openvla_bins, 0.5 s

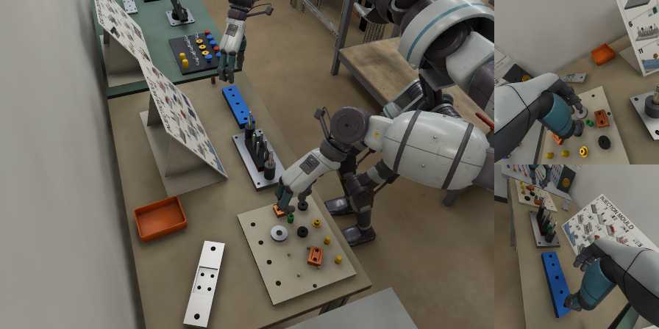R -47 -333 1263, -1 65 76, -43 69 -59, 71, tips 21 12 153, 34 103 155, 9 104 155. L 126 92 929, 0 65 76, 83 -43 36, 24, tips 21 -36 153, 34 -80 155, 9 -80 154. Base. Camera 885, 0 -65 -76

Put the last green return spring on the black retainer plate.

128 128 128 128 128 128 153 128 128 128 128 128 128 128 128 128 129 143 139 129 127 127 50 128 128 128 128 128 128 128 128 128 128 128 128
